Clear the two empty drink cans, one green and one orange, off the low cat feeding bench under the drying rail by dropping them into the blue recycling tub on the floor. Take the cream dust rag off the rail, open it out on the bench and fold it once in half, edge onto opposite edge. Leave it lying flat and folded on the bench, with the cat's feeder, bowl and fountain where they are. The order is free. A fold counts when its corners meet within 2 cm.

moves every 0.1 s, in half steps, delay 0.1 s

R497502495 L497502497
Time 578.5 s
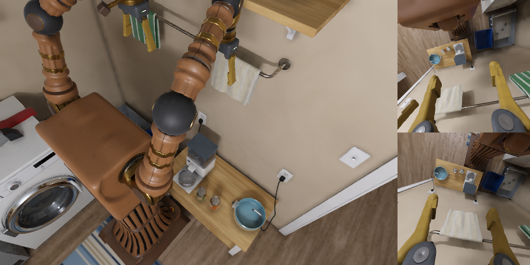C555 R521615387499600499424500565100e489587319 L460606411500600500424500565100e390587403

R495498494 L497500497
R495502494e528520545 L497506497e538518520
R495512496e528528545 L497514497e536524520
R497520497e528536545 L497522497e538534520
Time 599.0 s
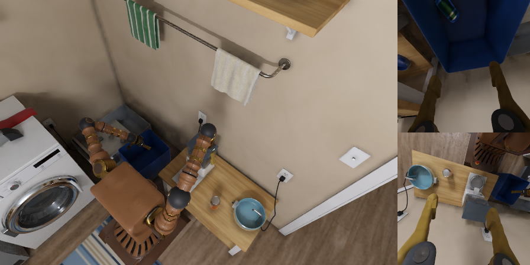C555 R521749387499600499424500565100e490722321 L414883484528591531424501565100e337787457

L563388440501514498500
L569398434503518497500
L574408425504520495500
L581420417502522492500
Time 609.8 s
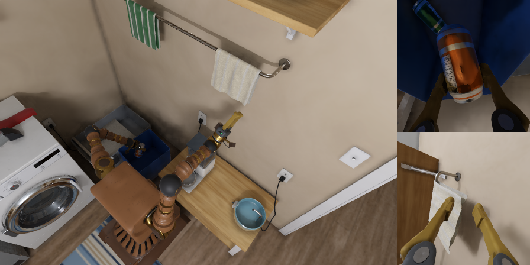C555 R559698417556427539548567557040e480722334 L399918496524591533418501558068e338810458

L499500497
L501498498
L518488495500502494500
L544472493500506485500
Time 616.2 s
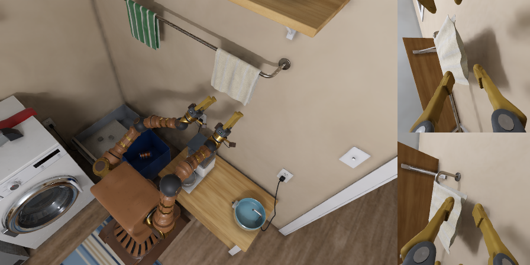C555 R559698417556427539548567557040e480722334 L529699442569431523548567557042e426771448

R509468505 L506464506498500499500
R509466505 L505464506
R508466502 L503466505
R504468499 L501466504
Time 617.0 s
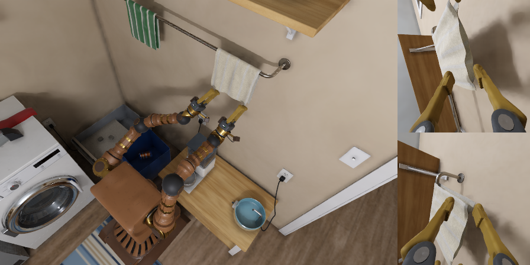C555 R562688419556427539548567557040e483723335 L531689444569431523548567557042e428764442

R497474497 L495474496
R497482497 L493480496
hold
hold
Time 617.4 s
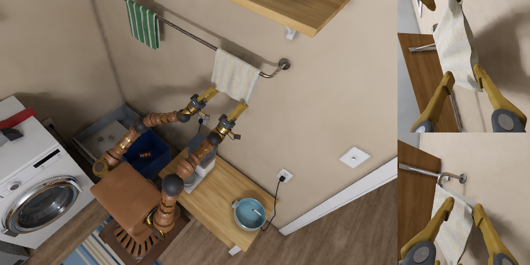C555 R562684419556426539548567557040e483723335 L531685444569431523548567557042e428761440

hold
R497498497500500500487 L495498496501500498486
hold
hold
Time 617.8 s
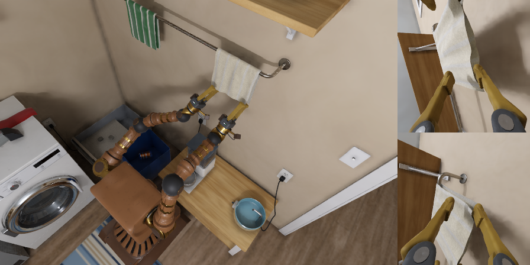C555 R562683419556427539548567557036e483723335 L531684444569431523548567557040e428761440

hold
R497498497500500500486 L495498496500500500486
R497500497 L495500496
R499502497500500500483 L495502496500500500483
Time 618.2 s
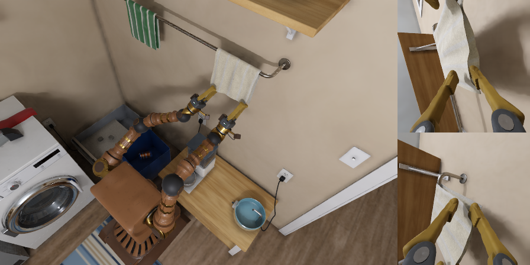C555 R562683419556427539548567557017e483723335 L531685444568431523548567557018e428761440

R499504497 L495502496
R499504497 L495504496
hold
hold
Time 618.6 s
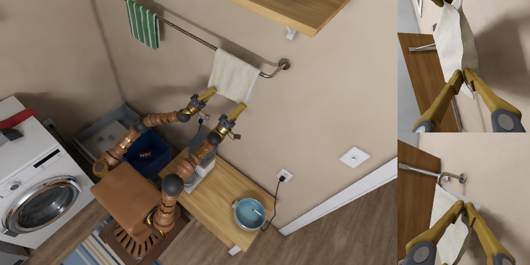C555 R562684419556427539548567557002e483723335 L531685444569431523548567557002e428761440

R497500497
R495500494 L494498494
R490510486501504504500 L487506488497500503500
R483518474501508509500 L479516479492500506500
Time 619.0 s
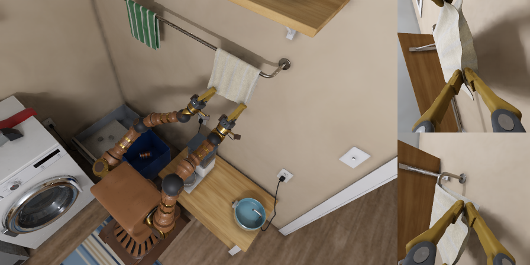C555 R562684419556427539548567557002e483723335 L531686444569431523548567557002e428762441

R474528464501514515500 L470526469486500510500
R473538460503516518500e492496491 L465530466483500514500e479504521
R474544464503516518500e570500453 L467532466485500514500e481504519
R477534461503514516500e613508435 L472530470486500512500
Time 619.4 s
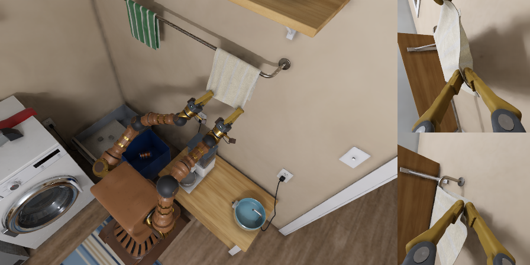C555 R559688414563430535547570554002e477721332 L527689440572436527545573552002e424760444

R480524458503514516500e598510449 L477526472488500511500
R477516459505512512500e558510476 L477524472488500511500
R479516468503510511500e537510497 L478520478489500509500
R484508476e527508507 L486516485
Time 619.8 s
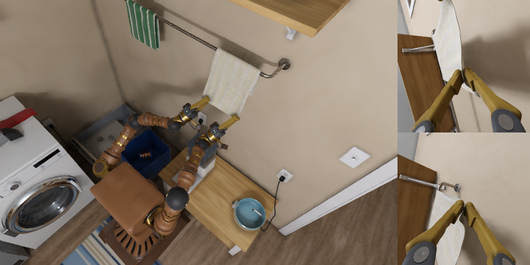C555 R556695409572437529544574551002e489721319 L523694435576443532540579546002e420759446

R489498482503504503500e521508513 L491506489497500503500
hold
hold
hold
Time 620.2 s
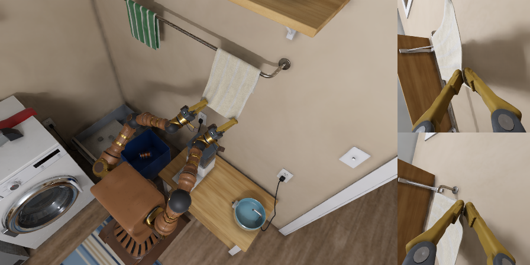C555 R554697407575439526543575551002e491721317 L522696434578447534537582544002e419758446

hold
hold
hold
R493488489
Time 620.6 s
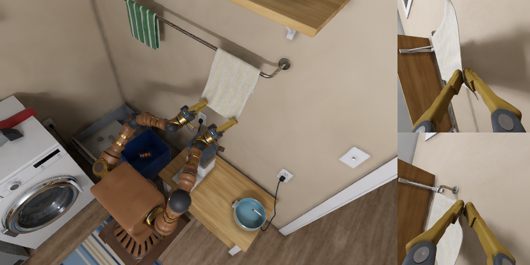C555 R554697407575439526543575551002e491721317 L521696434578447534537582544002e419758446

R491486489e518506516
R491484489e520506517
R491484489
hold
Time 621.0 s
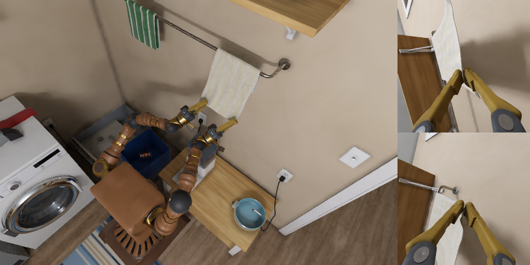C555 R554696406575439526543575551002e491721317 L521696434578447534537582544002e419758446

hold
hold
hold
hold
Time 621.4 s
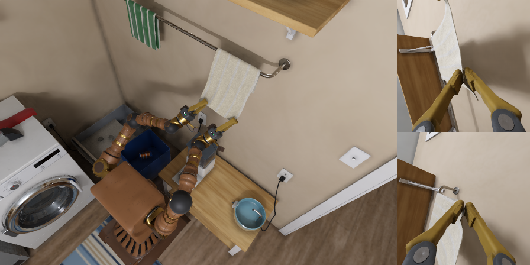C555 R554696406575439526543575551002e492721316 L521696434578447534537582544002e419758446

hold
hold
hold
hold
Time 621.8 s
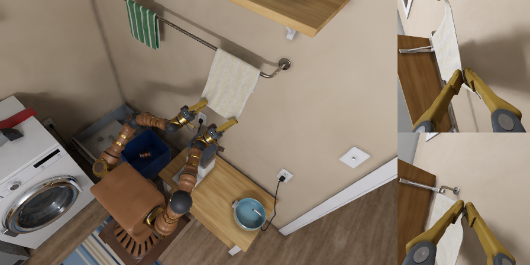C555 R554696406575439526543575551002e492721316 L521696434578447534537582544002e419758446

hold
hold
hold
hold
